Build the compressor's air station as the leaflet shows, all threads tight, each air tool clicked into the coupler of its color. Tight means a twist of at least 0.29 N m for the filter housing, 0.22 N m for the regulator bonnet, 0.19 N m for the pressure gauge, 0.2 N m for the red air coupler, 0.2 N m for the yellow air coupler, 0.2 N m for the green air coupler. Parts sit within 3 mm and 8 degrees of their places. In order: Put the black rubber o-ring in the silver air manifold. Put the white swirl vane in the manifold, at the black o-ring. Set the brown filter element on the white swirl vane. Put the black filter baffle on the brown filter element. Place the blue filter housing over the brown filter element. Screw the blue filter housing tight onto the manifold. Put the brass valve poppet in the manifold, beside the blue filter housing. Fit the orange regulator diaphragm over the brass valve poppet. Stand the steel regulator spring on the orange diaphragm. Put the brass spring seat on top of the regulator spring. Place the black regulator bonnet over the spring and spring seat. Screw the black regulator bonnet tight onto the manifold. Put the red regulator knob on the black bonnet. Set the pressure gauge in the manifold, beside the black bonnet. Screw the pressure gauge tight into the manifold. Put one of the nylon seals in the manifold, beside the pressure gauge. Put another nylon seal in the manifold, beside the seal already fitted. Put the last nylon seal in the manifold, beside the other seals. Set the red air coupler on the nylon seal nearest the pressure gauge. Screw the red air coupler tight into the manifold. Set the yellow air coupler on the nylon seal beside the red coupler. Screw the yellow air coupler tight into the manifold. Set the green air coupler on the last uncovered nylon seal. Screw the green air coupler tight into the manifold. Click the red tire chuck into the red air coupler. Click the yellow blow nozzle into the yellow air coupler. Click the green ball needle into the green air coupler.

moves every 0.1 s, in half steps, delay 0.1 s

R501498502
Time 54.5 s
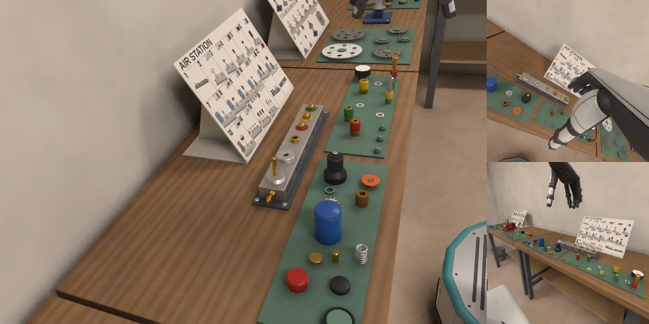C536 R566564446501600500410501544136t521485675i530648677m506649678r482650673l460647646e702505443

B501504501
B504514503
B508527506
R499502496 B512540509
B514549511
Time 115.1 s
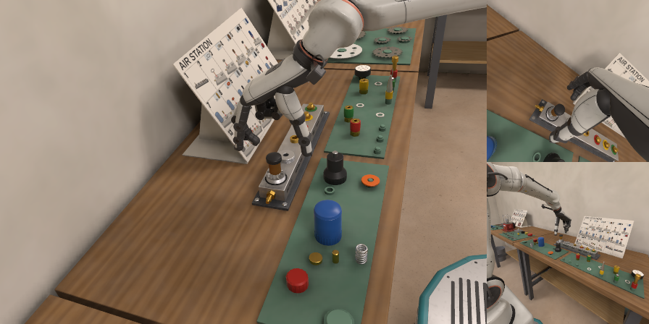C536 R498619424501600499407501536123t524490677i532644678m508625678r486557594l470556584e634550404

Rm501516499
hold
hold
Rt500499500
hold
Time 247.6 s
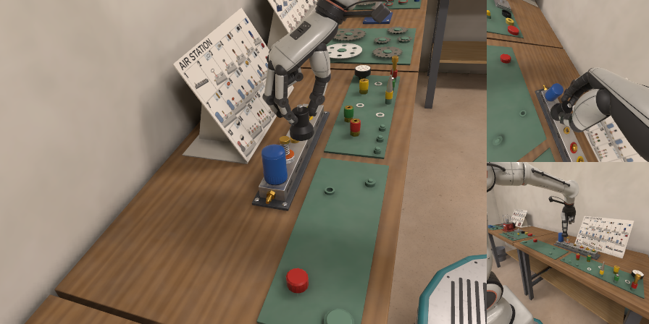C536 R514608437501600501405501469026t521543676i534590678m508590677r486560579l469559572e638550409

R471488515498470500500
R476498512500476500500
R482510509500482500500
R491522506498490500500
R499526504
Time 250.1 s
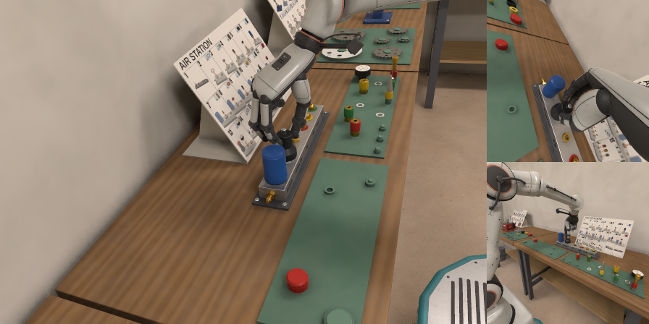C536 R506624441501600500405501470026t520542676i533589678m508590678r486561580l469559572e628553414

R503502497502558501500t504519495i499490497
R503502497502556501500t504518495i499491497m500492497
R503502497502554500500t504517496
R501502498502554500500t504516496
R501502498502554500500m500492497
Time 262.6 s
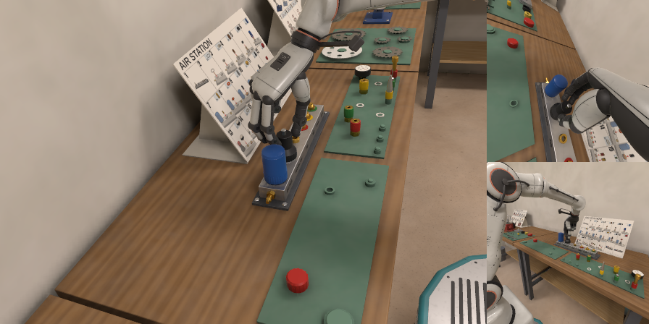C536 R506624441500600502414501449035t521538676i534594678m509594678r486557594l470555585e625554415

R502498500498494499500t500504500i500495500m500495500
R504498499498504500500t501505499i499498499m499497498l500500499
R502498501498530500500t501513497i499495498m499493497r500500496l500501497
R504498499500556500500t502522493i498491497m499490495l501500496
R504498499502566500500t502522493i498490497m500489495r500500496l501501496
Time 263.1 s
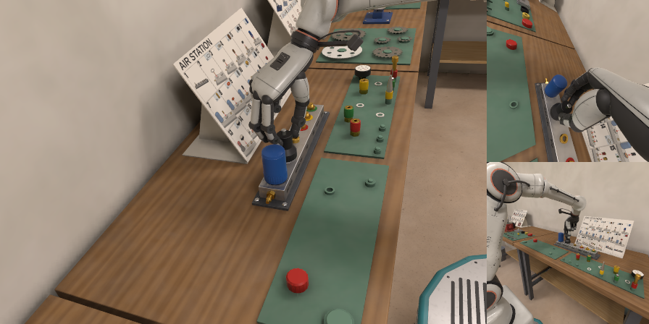C536 R506625441501600500409501459028t521542676i534591678m509591678r486557591l470556582e625554416

R502496500502562501500t503522494i498489497m500488496r500500496l501501496
R502496500502556501500t503522494i498488497m500487496r500500496
R501496498502556501500r500501496l500501497
R502498500502556501500r500501496l500501497
R502498500502554500500t502520494i499490497m500489496r499501496l500501497
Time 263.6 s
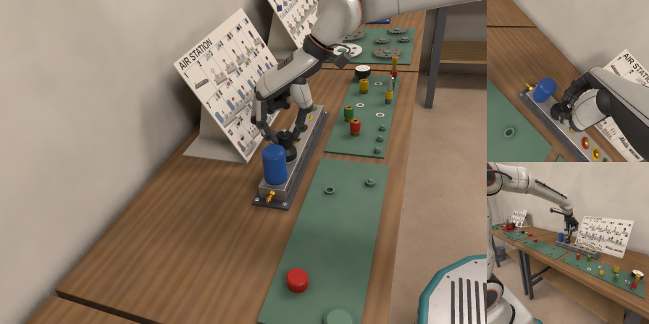C536 R505625441501600499401501514027t521542676i534590678m509590678r486558585l470557577e635550408

R502498500502552500500t502519494m500490496r499501496l500501497
R502498500502554500500t502518495i499491497l500501497
R502498500502558500500t502517496i498492498m499491497r500502498l500501498
R502498500502560500500
R502498500501568498500t502516496r500502499
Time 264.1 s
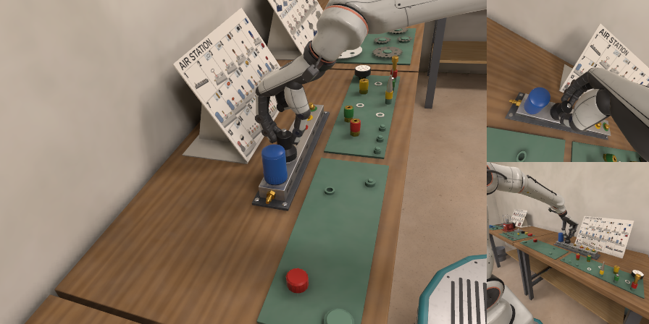C536 R505625441500600498421502561027t521542676i534590678m509590678r486559580l469559573e637550405

R502498500501580498500r499502499
R500498500501588498500t501515496i499492498
R500498500501592498500t501514496m500492497
R500498500501576496500t501509498i499495499m500495498
R500498500501542496500t500502500i499500500m500499500r501500500
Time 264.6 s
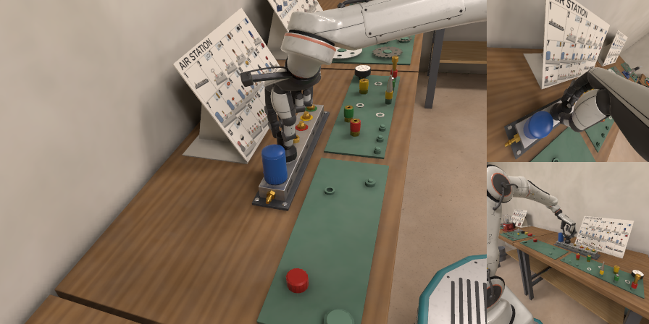C536 R505625442499600498486502599027t521542676i534590678m509590678r485561580l469559572e622554404

R502498500501516496500t501500500i500501500m500501500
R502500500500506498500t501499500i500502500m500502500
R502500500500490498500t501499500i500502500m500502500r499500500
R502498501500454500500t501498500i500503500m500502500r499500500
R504498501500422500500t500497500i500504500m500504500
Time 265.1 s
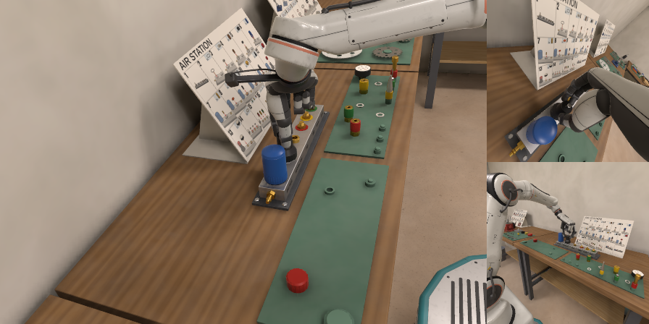C536 R505625442501600499492501600032t521540677i534593678m509593678r486561580l469559572e615556404

R506496501499408502500i500503500l500500501
R504496501499410502500r500498506l500499502
R502494501499424504500r500498505l501497507
R502496501499436504500r500498509l501498504
R504496501499440504500r500499507l501498507
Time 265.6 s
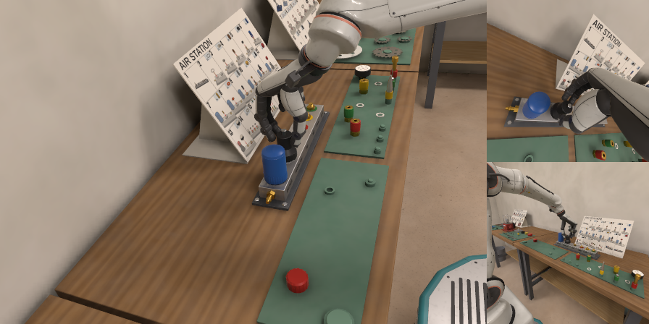C536 R505625441503600499425503566038t521537677i534596678m509597678r486559585l469557577e633550405

R505496503499444504500r500499507l501499506
R503496503497448505500r500500503
R501496504497448503500r500499502
R500496502499448502500l500500501
R502498501499448502500
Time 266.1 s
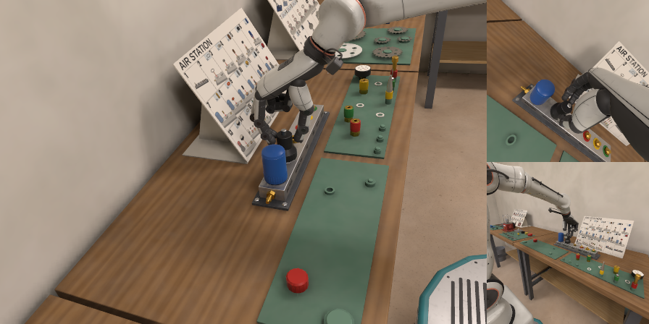C536 R505625441502600500402502519038t521537677i534596678m509597678r486557593l470556584e637550407

R502498501499448502500
R502498501496446501500
R500498502496440501500
R500498502498436500500
R500498502498442500500t500504500i500495500m500495500
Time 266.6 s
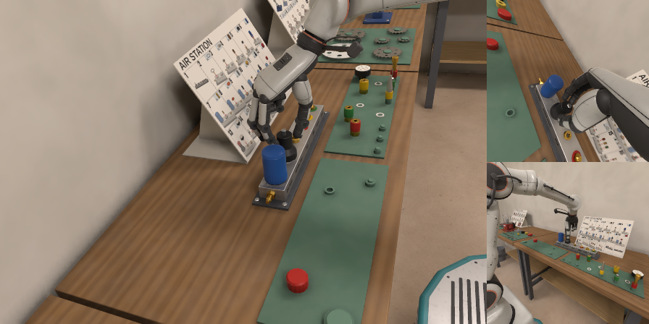C536 R506625441501600501406501467038t521537677i534596678m509597678r486557593l469555584e630552412

R502498500496464501500t500505500i500494500m500494500
R502500500496486499500t500505500i500494500m500494500
R502498500498494499500t500505500i500496500m500496500
R502498500500504498500t501507498i499496499m500496498r500500499
R502498500500534500500t502516495i498493497m500493496r500500496l501501497
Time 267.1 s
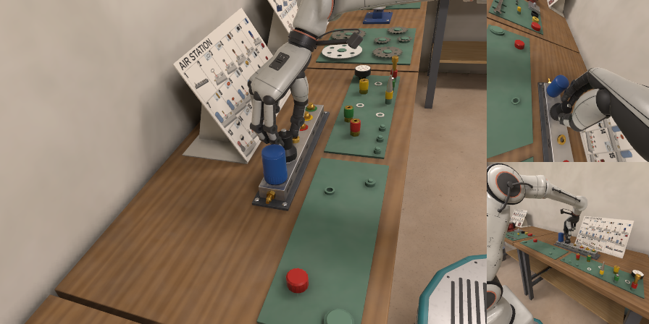C536 R506625441501600500416501446029t521541677i534591679m509591679r486557593l469555584e623555417

R504500499500560500500t502518495i498491497m500491496l501501496
R504498499500564500500t502516496i499493498m500493497r500500496
R502496500500560502500t502518495i499490498m500490497r500500496l501501497
R502498500502556501500r500501496l501501497
R502498500502554501500r500501496l501501497
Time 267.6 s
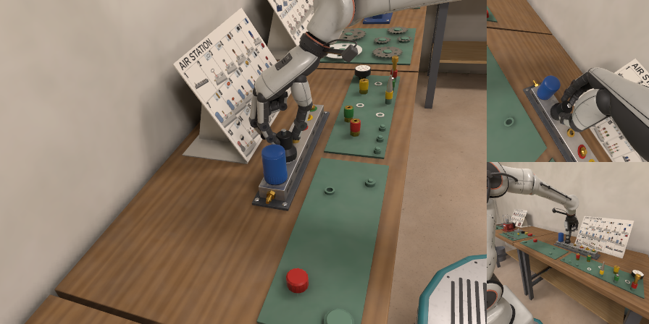C536 R505625441502600499400501494027t521542676i534590678m509591678r486557587l470557579e632551410

R502498500502554501500i498491497r500501496l500501497
R504498499502554500500t503517496i498492498m499491497r500501496l500501497
R504498499502550500500t503516496m499492497r500501496l500501497
R501498498502552500500t502515496i499492498l500501497
R501498498501556498500t502514496r499502498
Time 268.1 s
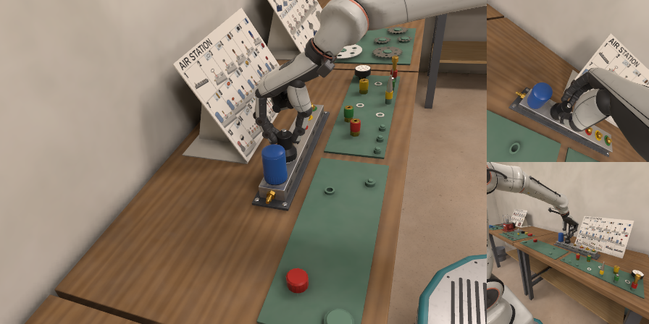C536 R505625441501600498409501542027t521542676i534591678m508591678r486558581l470559574e638550406

R502498500501560498500m500493497
R502498500503566497500t502513497i498493498r499502499l500500499
R502498500501580498500
R500498500501590498500
R500498500501592498500r500501499
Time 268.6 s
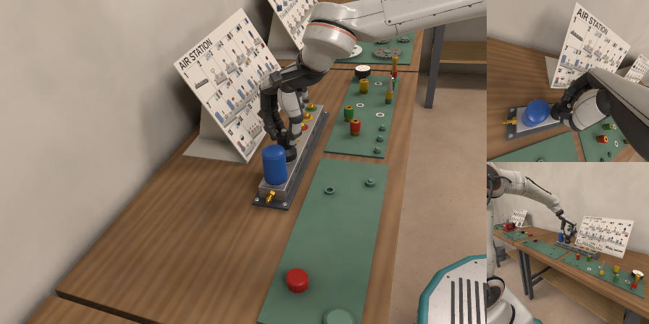C536 R505625442499600498454502589027t521542676i534591678m508591678r486560580l469559572e631551404

R500498500501578498500t501508498i499496499m500496499
R502498500501542496500t500502500i500499500m500499500r500499500
R502498500501516496500t500499500i500501500m500501500r500499500
R502498500500506498500t501499500i500502500m500502500
R502498501500490498500t501498500i500502500m500502500
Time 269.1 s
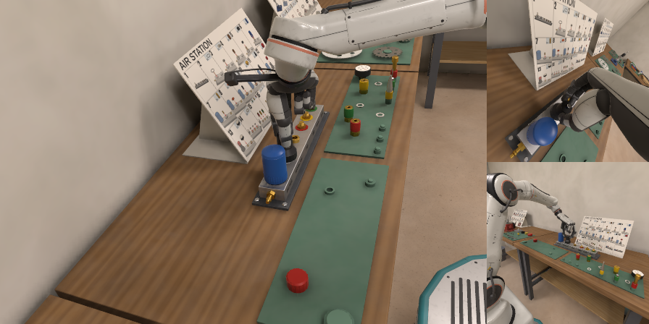C536 R505625442499600499499501600030t520540677i534592679m508592678r486560579l469559572e615556404

R502500501500454498500t501498500i500503500m500502500
R504498501500422500500t500497500i500504500m500503500
R506496501499408502500r500499502l501498503
R504496499499410504500r500498509l501497507
R502496501499424504500l500498505
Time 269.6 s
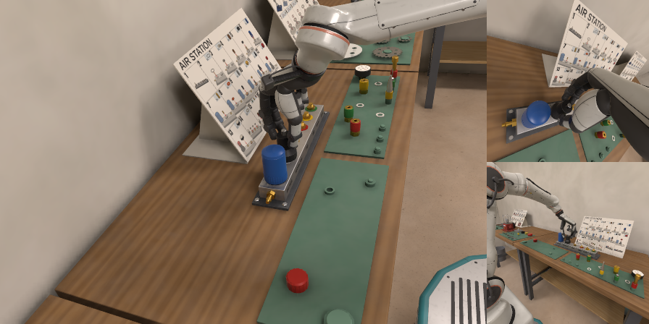C536 R505625441503600499445503584038t521537677i534597679m508596678r486559581l469558574e628552404

R502496501499434504500r500499505l500499503
R502496501499440504500r500500503l501498504
R504496501499446504500i500499500r500500503
R503496503499446504500r500500503l501499504
R503496503497450503500r500500503
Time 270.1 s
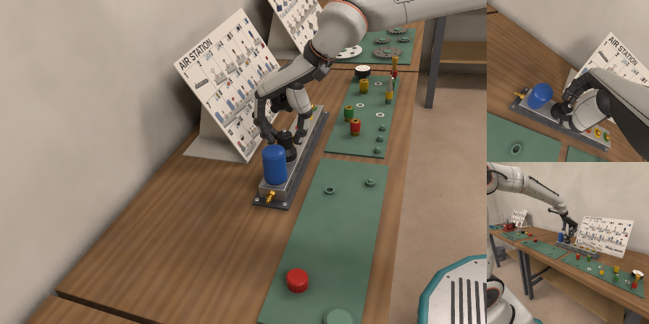C536 R505625441502600500408502538038t521537677i534596679m508596678r486558590l470554581e637550406

R503498503497448503500r500500503l501501502
R500498502499448502500l500501502
R500498502499448502500
R502498501498446500500
R502498501496442501500
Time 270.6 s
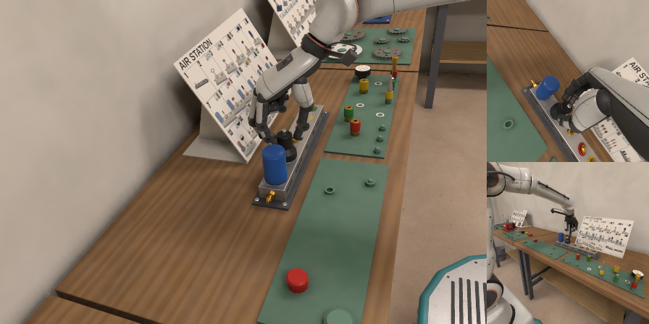C536 R506625441501600501401501489038t521537677i534596679m508596678r486558594l469555584e634551409

R500498502496436501500
R500500502498442500500t500505500i500494500m501495500
R500500500498464499500t500506500i500493500m501494500
R502498500498486499500m500494500
R504498499498494499500t500502499i499497499m500499499
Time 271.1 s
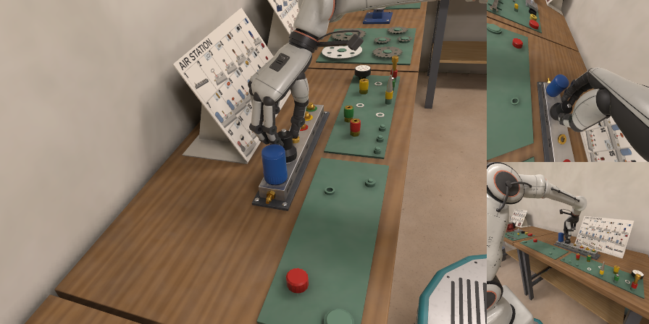C536 R506625441501600501415501447030t521540677i534591679m509592679r486558594l469555584e624554416

Rt501511497i499493498m500495498r500500497l501500498
Rt502518495i498489497m500492496r500500496l501501496
Rt502518495m499491497r500500496
Ri498489497r500500496l501501496
Rr500500496l501501497
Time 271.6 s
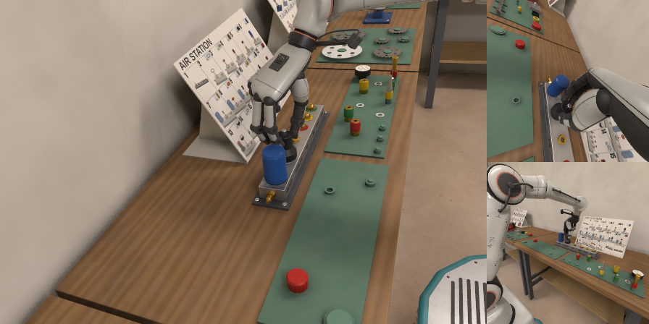C536 R506625441501600500416501445027t521542676i534590679m509591678r486558590l470556581e622555417

R502496500500508500500t501516496i499490497m500492497r500500496l501501497
R502496500500534500500r500501496l500501497
R502496500500558500500t502515496r500501496l500501497
R502496500500564502500i498491497m500493497r499501496l500501497
R504496499502560501500t503514497i498492498r499501496l500501497
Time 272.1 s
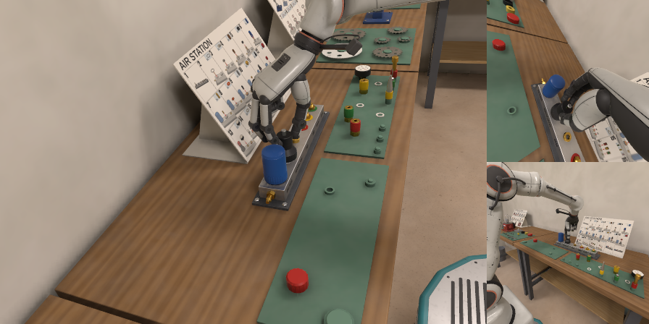C536 R506625441502600499404502472027t520542676i534590678m509591678r486558583l470558575e628553414

R504496499502556501500
R502496500502556501500r500502498l500501498
R502496500502554501500
R504498499502552500500
R504498499502550500500t502513497m500493498r499501499
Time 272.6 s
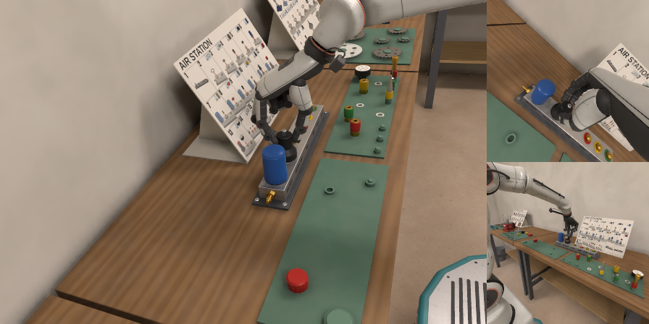C536 R505625441501600498403501524027t520542677i534590679m509591678r486560580l469560572e637550407

R502498500504554499500t502512497
R502498500504558499500t502511497
R502498500502560500500
R502498500501568498500i499492498m500494498
R502498500501580498500
